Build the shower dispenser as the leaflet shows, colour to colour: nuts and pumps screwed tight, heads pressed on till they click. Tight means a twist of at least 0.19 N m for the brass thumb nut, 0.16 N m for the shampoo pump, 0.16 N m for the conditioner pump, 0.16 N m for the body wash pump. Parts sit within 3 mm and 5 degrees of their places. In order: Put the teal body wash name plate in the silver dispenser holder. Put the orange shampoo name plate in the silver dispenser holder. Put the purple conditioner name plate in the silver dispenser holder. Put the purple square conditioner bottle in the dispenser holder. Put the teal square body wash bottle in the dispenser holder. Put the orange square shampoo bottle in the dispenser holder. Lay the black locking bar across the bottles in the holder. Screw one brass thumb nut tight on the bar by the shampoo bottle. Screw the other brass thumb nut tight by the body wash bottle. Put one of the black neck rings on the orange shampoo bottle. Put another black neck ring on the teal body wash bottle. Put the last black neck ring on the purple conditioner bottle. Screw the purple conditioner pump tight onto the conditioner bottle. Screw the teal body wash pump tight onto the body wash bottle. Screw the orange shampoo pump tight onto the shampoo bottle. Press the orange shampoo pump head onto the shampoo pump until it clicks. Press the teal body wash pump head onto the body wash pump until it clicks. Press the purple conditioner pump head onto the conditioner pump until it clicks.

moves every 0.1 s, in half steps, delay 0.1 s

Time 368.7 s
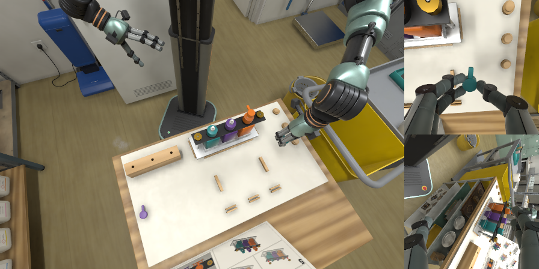C567 R458625376574565485563424483126t500425646i512574647m488574647e426584463 L574637306500600500597500526015t500516645i512482647m488484647e608564377

L447470525
L471482515
L487492506
hold
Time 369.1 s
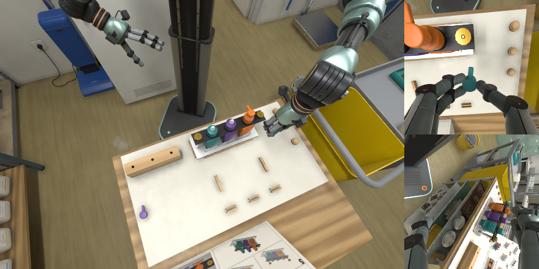C567 R458625376574565485563424483126t500425646i512574647m488574647e426584463 L566633310500600500597500526015t500516645i512482647m488484647e607565378

hold
hold
B502497502
B509489506
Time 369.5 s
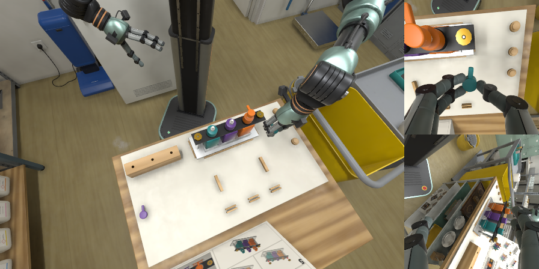C567 R458625376574565485563424484126t500425646i512574647m488574647e425584463 L566633310500600500597500526015t500516645i512482647m488484647e607565378

B518477511
B527466516
B533459520
B537454523
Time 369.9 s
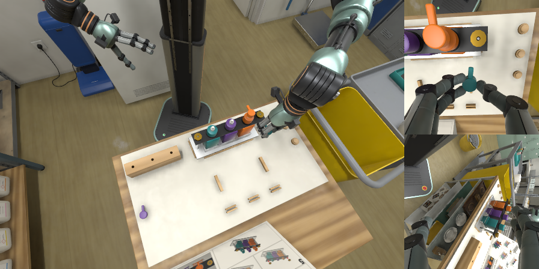C567 R445625368575566488564425487126t500425646i512574647m488574647e407584453 L556633307499600500595501530015t500516645i512482647m488484647e593566376

B538453524
B538453524
B534457522
B527466518
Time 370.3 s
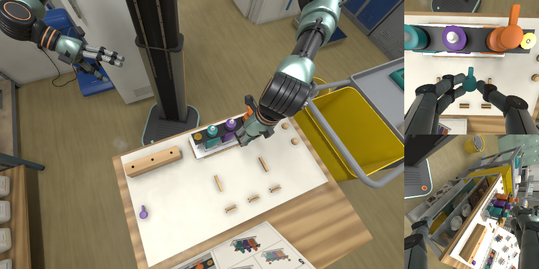C567 R424625353576565494564424491126t500425646i512574647m488574647e383584437 L540633300500600500593500537015t500516645i512482647m488484647e573565372

B520475513
B511486507
hold
hold
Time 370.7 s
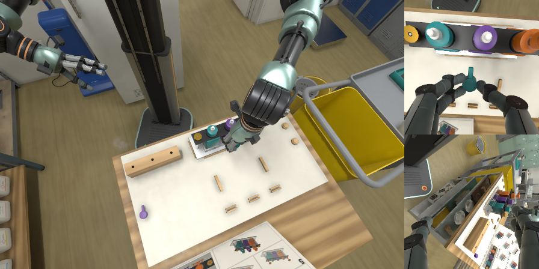C567 R417625348576565496565424493126t500425646i512574647m488574647e374584430 L534633297500600500592500539015t500516645i512482647m488484647e566565371

hold
hold
hold
hold
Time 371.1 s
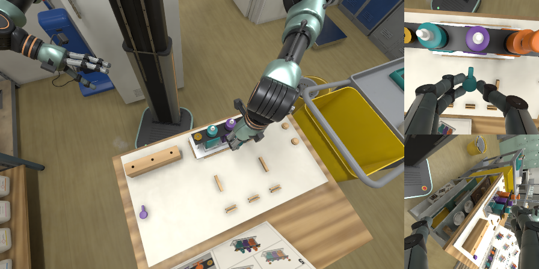C567 R419625349575565496565424493126t500425646i512574647m488574647e375584430 L536633299500600500592501539015t500516645i512482647m488484647e566565371

hold
hold
hold
L488490508
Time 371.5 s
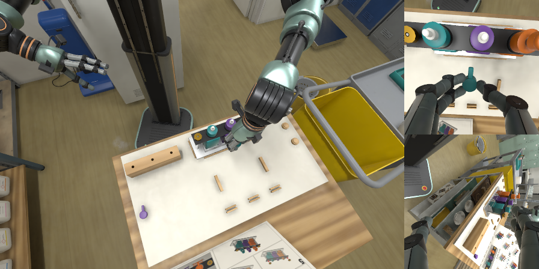C567 R418625348576565496565424493126t500425646i512574647m488574647e374584430 L535633298500600500592500539015t500516645i512482647m488484647e566566371

L469480514
L451468520
L439462522
L438460523500502500500
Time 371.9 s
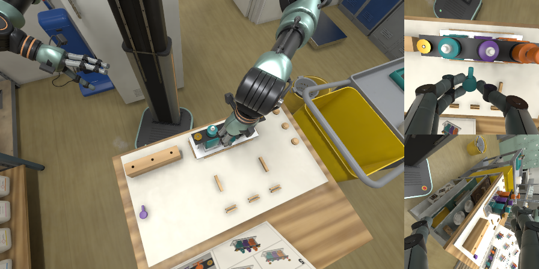C567 R418625348576565496565424493126t500425646i512574647m488574647e374584430 L528628301500600500592500539015t500516645i512482647m488484647e565567372

L445464522
L459476517
L472488511
hold
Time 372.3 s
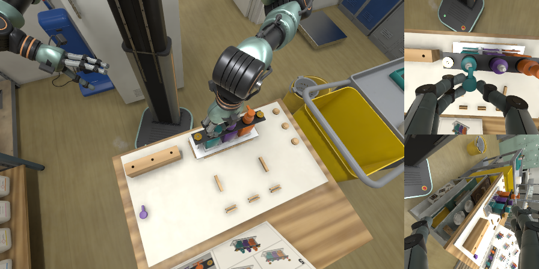C567 R418625349576565496565424493126t500425646i512574647m488574647e374584430 L518622305500600500592500539015t500516645i512482647m488484647e559575373

L496498501
hold
hold
L496502511
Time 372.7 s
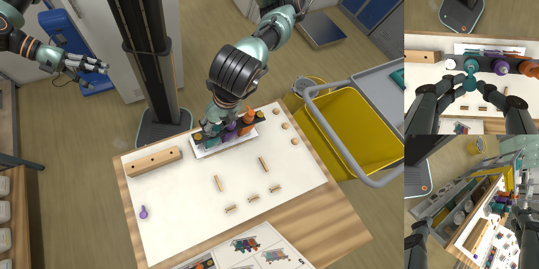C567 R418625348576565496565424493126t500425646i512574647m488574647e374584430 L517622305500600500592500539015t500516645i512482647m488484647e556577373

L492506521500498503500
L492504521500496503500
L493504517
L496504511
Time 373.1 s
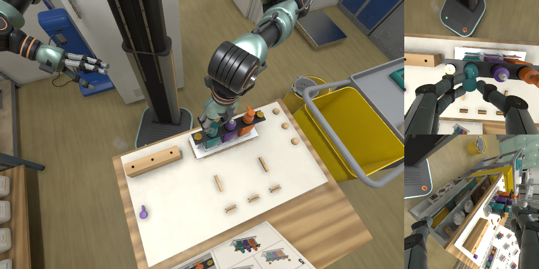C567 R418625349576565496565424493126t500425646i512574647m488574647e374584430 L516623309499600500592501540015t500516645i512482647m488484647e558575375

L497504505
L497504500
L499508498
L500508500
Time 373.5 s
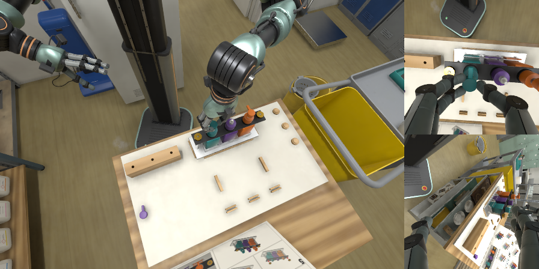C567 R418625348576565496565424493126t500425646i512574647m488574647e374584430 L515625310498600500592501540015t500516645i512482647m488484647e557576377

L498508501
hold
hold
hold
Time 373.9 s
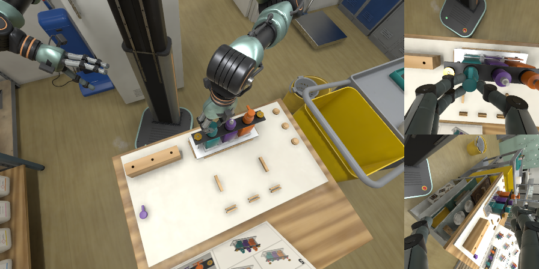C567 R418625349576565496565424493126t500425646i512574647m488574647e374584430 L515626310498600500592502540015t500516645i512482647m488484646e556577378

Lt500481491i500517493m500515493
L498502501t500475488i500521491m500520491
L500506503t500475487i500522490
L500510503i500521491
L498514501
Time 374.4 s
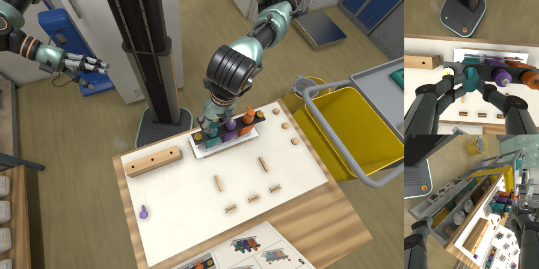C567 R418625349576565496565424493126t500425646i512574647m488574647e374584430 L515626310498600500592502540014t500515645i512483646m488485646e555577378

L498518501
L501520502
L501518502
hold
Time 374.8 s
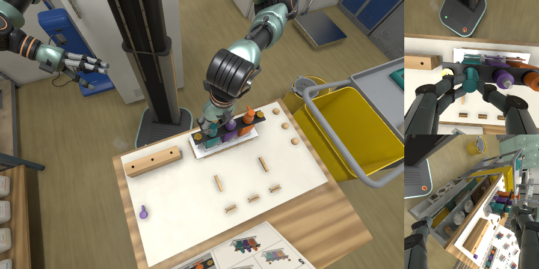C567 R418625349576565496565424493126t500425646i512574647m488574647e374584430 L515629309498600499592502540012t500514644i512484645m488486645e553579379

L500510503
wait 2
L500506503t500480491i500517494m500514495
L500502503t500483492i500515495m500512496
L501500502t500484494i500513496m500510497
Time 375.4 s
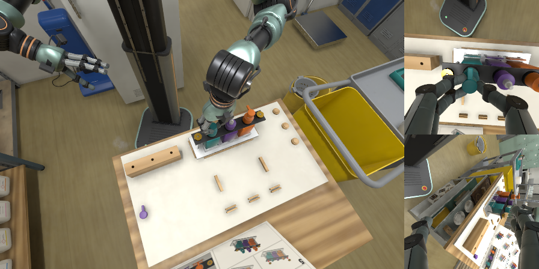C567 R418625349576565496565424493126t500425646i512574647m488574647e374584430 L515628309498600499592502540012t500514645i512484646m488486645e553579379

L500496503t500485494m500510497
Lt500486494i500512496m500509497
Lt500486494m500509497
Lt500487494i500512496
Lt500487495m500508497
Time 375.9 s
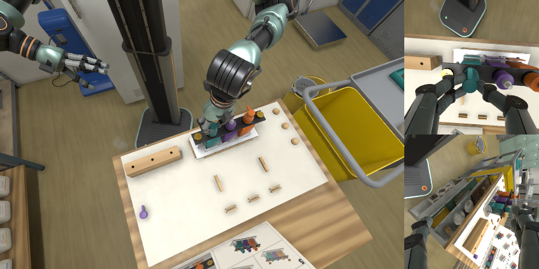C567 R418625349576565496565424493126t500425646i512574647m488574647e374584430 L515628310498600500592502540014t500516645i512483646m488485645e554579379

Lt500490496i500509497m500506498
L500500500t500497499i500503499m500502499
L500502500t500501500i500499500m500499500
L498500501t500502500i500498500m500498500
L499498498t500503500i500497500m500497500
L494504476500502500500t500504500i500496500m500496500
L488512450500504500500t500510500i500491500m500490501
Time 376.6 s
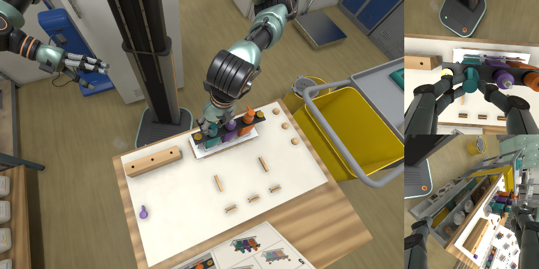C567 R418625349576565496565424493126t500425646i512574647m488574647e374584430 L515628309499600500592501540019t500518646i512481646m488483646e553579379

L475520426500506500500t500508500i500493500m500492501
L463526413499510498500i500496500
L449530412500510497500
L440534414500508497500
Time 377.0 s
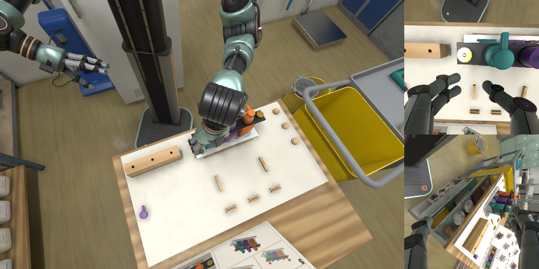C567 R418625348576565496565424493126t500425646i512574647m488574647e375584430 L509634293498600500594502535035t500527646i512474646m488475646e532594369

L434536419499508498500
L430536426499508498500
L428536430499508498500
L426536434497508497500
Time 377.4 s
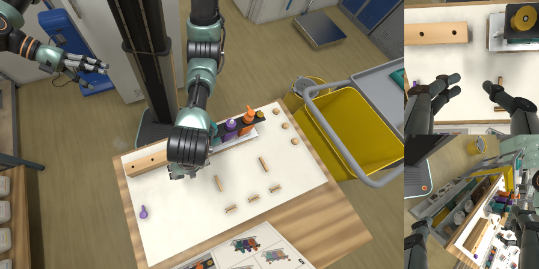C567 R418625348576565496565424493126t500425646i512574647m488574647e375584430 L493643274499600501596501528035t500527646i512474646m488475646e501598351

L423538434496508498500
L422536433497506500500
L425536433499506498500
L426536434499506498500
